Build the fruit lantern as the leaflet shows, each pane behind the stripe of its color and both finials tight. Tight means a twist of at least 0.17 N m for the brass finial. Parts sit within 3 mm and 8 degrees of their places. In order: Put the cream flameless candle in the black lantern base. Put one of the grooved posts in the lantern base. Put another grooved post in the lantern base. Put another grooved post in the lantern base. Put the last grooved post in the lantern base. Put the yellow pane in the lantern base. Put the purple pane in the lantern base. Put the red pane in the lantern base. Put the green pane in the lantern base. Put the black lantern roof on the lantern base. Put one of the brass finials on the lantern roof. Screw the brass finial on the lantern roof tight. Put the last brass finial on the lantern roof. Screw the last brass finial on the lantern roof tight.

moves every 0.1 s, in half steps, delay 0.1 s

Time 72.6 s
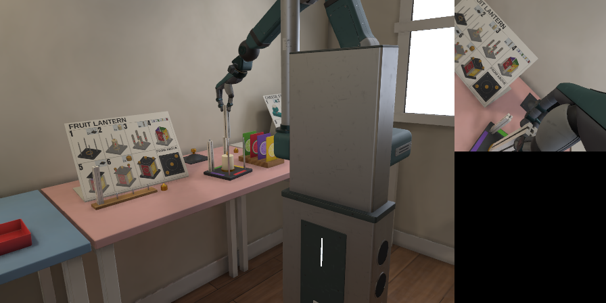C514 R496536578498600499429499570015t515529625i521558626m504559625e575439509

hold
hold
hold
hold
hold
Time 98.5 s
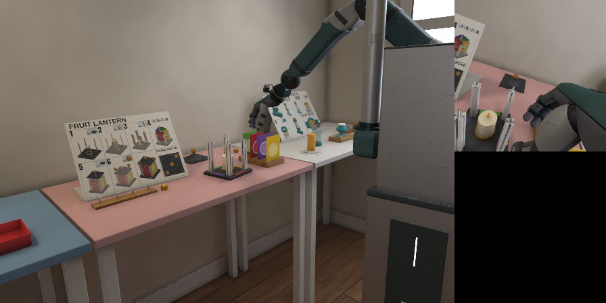C514 R527557591461591489464496593034t515522624i522572626m504572625e612455525

R526502489489522517500
R520502492489518514500
R513502495493510508500
R505502497497504504500
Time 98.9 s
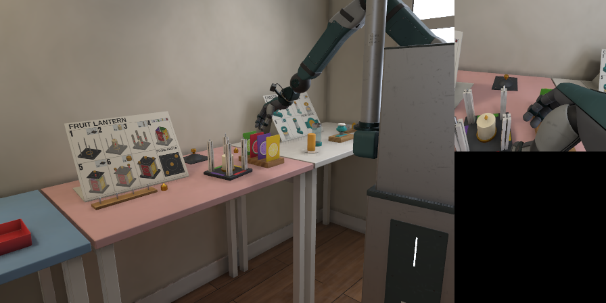C514 R531557589449586489477499597034t515522624i522572626m504572625e614453524

R502500499
hold
hold
B502500501
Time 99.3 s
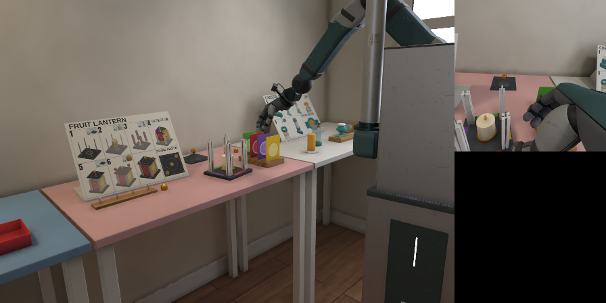C514 R532557588448585489479500598034t515522624i522572626m504572625e614453524

B508500505
B517500511
B526500516
B535501521
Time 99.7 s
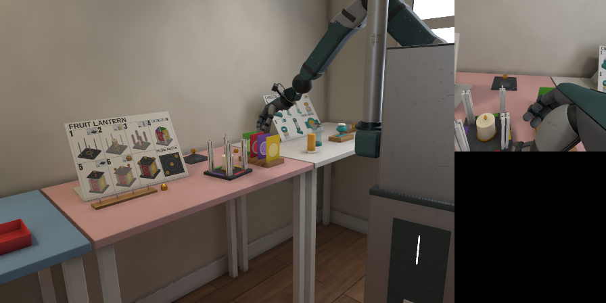C514 R533557590448585487476500597034t515522624i522572626m504572625e617453528

R500500500 B543501526
B550501530
B555502534
B561502539
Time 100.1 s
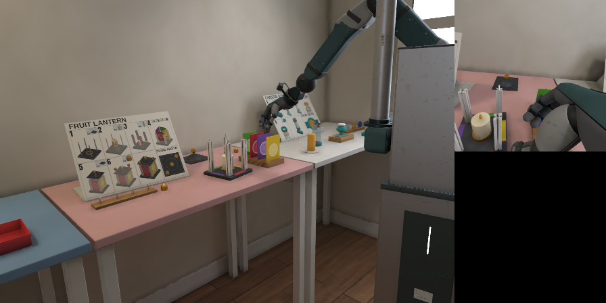C514 R536557594449585484469500595034t515522624i522572626m504572625e624453537

R499500498 B566502540
B569503542
B570503545
B571503544
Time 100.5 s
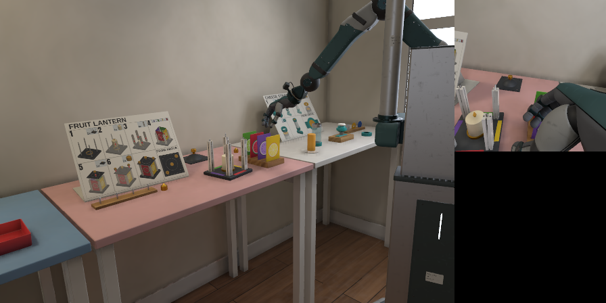C514 R540557601452585477457500590034t515522624i522572626m504572625e634453555

B570503544
B569503543
B566503540
B562502538
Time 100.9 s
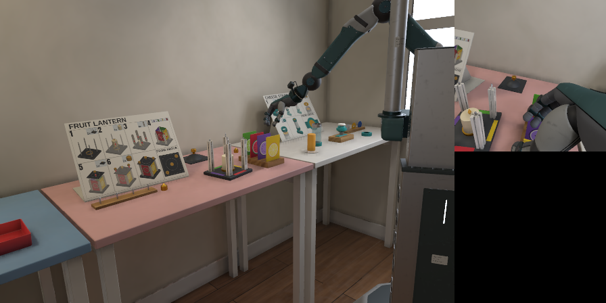C514 R543557610455585471446500584034t515522624i522572626m504572625e643453577

B556502535
B550502532
B544502527
B536501521
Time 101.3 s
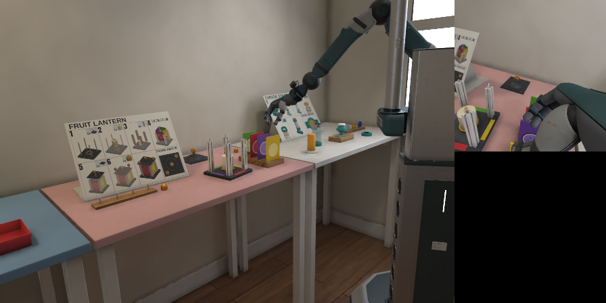C514 R545557617459585467437500578034t515522624i522572626m504572625e648453595

B528501515
R500500500 B519501511
B509500506
hold
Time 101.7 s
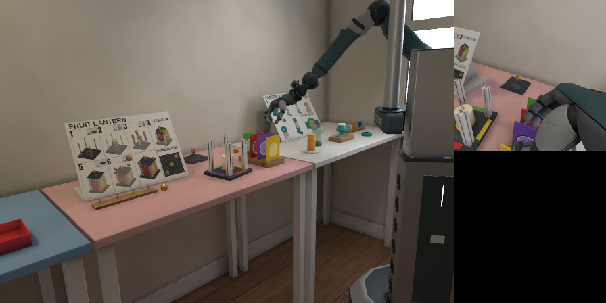C514 R546557621460585465434500575034t515522624i522572626m504572625e650453605

hold
hold
hold
hold
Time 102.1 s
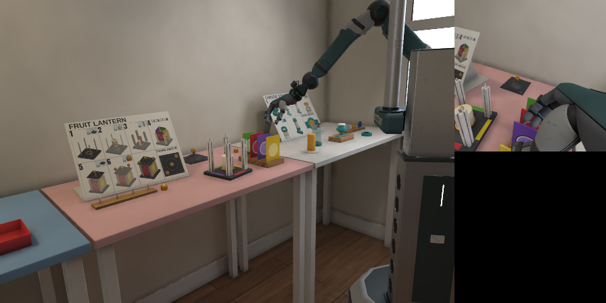C514 R546557621460585465434500575034t515522624i522572626m504572625e649453605

hold
hold
hold
R499538498t500505500i500493500m500495500
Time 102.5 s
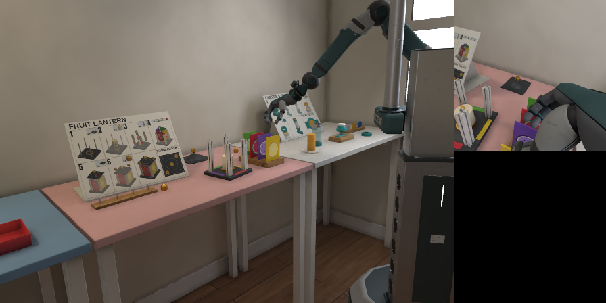C514 R546557621460585465434500575034t515522624i522572626m504572625e649453605

R497578495
R497598495m500495500
R499590498t500501500i499497499m500499500
R503560501t500506498i499495498m500498499
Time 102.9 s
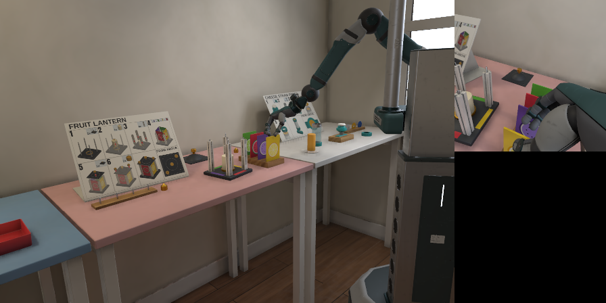C514 R545575620460585464434500575024t515527624i521564626m504567625e640462607

R503528501t500501500i500499500m500499500
R501510502t500504499i500498499m500498499
R500506500t500507499i500496499m500497499
Rt500498500i500502500m500501500
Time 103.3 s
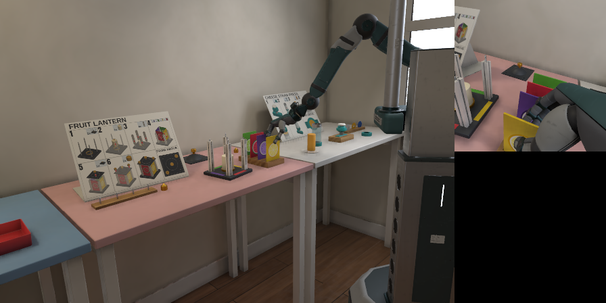C514 R545579620460585465434500575018t515530624i521562624m504565625e638465607

Rt500499500i500501500m500500501
Rt500496501i500505501m500501501
R503500501
Rt500502501i500498501m500495500
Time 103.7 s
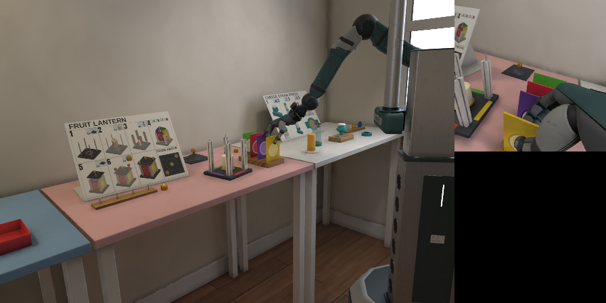C514 R546579620460585465434500575020t515529624i521564625m504565625e637465607

Rt500504501
Rt500504500i500496500m500495500
Rt500505500i500495500m500495500
Rt500505500i500495500m500495500
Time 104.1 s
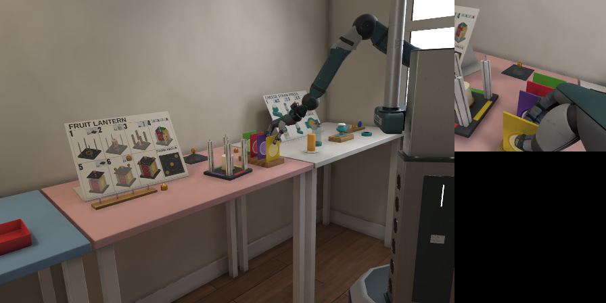C514 R546579620460585465434500575011t515534624i521560625m504559625e638465607

Ri500495500m500495500
Rt500505500i500494500m500495500
Rt500505500i500494500m500495500
R500498500t500505500m500498500
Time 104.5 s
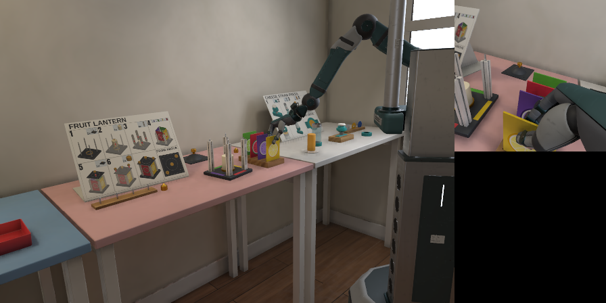C514 R546579620460585465434500575001t516538625i521554626m504554626e638465607

R500492500t500504499i500498499m500499499
R500480500t500508497i500496498m500498498
R502450499
R502420499t500509497i499494498m501494498
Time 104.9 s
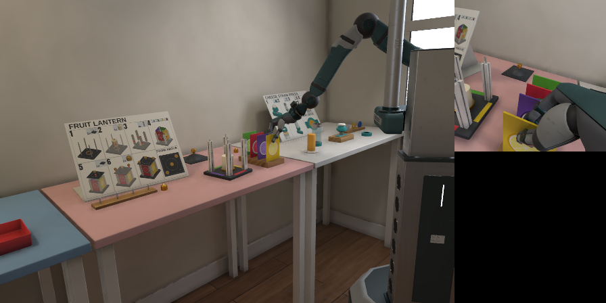C514 R546576620460585465434500575000t515539625i521553626m504554626e638464607

R502404499
R499402498
R499402498
R497402499
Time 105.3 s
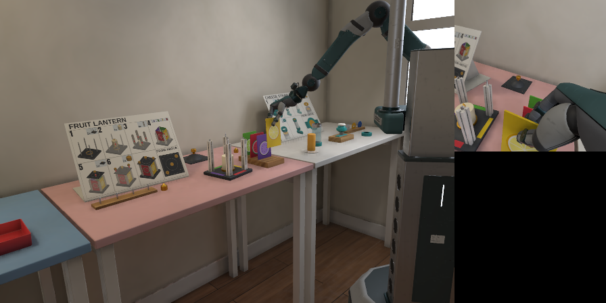C514 R546557620460585465434500575000t515539625i521553626m505552626e648454605

R491406505
R480416510
R454444524
R430474539501502502500i500494498m500497499
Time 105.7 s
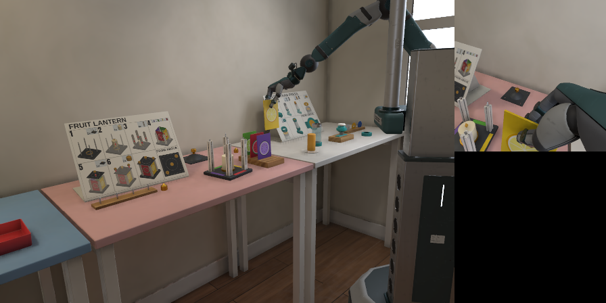C514 R543538621460585465434500575000t515539625i521553626m505552626e657447603

R417494548501504502500
R416502550501504502500
R418502551501504502500
R422502554502504504500
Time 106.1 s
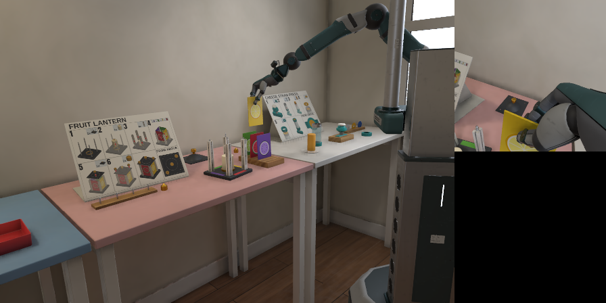C514 R525536631459585466436499577000t515539625i521553626m504553626e647456607

R436502547
R457502534501502502500
R478500518
hold
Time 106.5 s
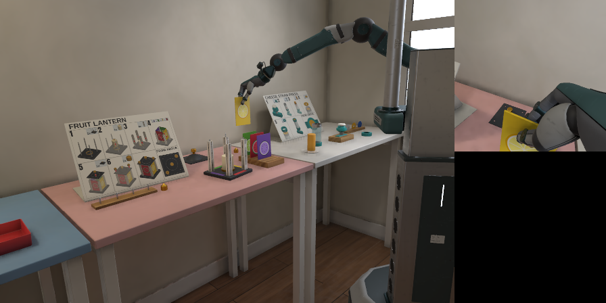C514 R513537639458585468437499578000t515539625i521553626m504553626e637467612

hold
Rt501509498m500496498
hold
hold
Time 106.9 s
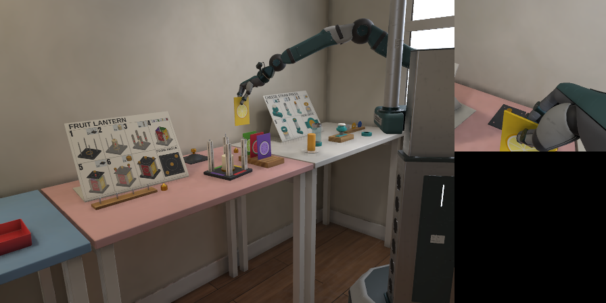C514 R513537640458585468437498578000t515539625i521553626m504552626e636469612

B499500499
B496500497
B493500495
B489500492
